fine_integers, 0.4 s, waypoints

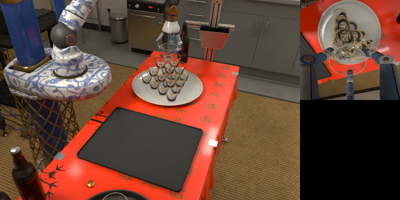R 425 374 251, 0 -1 -100, 77 64 0, 76, tips 0 -52 147, 37 21 147, -37 22 147. Base. Camera 822 -900 865, -30 75 -58, 93 38 1
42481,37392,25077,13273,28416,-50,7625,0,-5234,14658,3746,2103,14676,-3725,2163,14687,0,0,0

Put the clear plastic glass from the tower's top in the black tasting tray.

43438,34843,27892,13272,28415,-51,6125,0,-4554,14636,2715,1545,14483,-2738,1468,14488,14,-11,1
